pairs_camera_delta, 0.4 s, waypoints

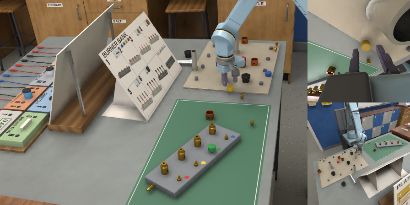R 280 -78 1638, 11 85 52, 88 -32 34, 39. Base. Camera 860, -11 -85 -52

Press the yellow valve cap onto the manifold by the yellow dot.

position x=+9 y=+19 z=+13
